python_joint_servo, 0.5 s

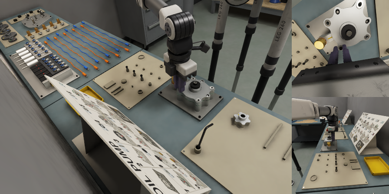R joints 44 96 -90 124 -85 87 -99, 617 128 65, 0 0 -100, 1 100 0, 15. Torso joints 572. Base. Camera 923 521 527, -28 -65 -71, -85 51 -13
arm.servo_j([0.760, 1.681, -1.567, 2.168, -1.477, 1.511, -1.731])
arm.gripper.move(0.015)
torso.move(0.572)
base.move(0.000, 0.000, 0.000)

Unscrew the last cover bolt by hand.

arm.servo_j([0.759, 1.713, -1.588, 2.169, -1.462, 1.477, -0.653])
torso.move(0.575)
